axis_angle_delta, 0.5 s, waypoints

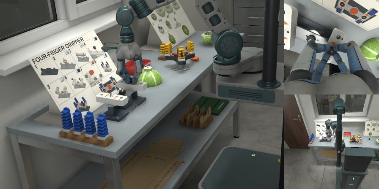R 456 356 107, 0 0 -100, -37 -93 0, 20, tips 0 -19 157, 20 0 157, 0 20 157, -19 0 157. Base. Camera -385 1677 706, 47 -79 -40, -87 -48 -9

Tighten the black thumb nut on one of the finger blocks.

position: 0.1 0.0 0.1; rotation: -0.01 0.00 1.00 5.7; gripper: 2.6; thumb: 0.0 -0.4 0.0; index: 0.3 0.0 0.0; middle: 0.0 0.4 0.0; ring: -0.3 0.0 0.0
base: 0.0 0.0 0.0
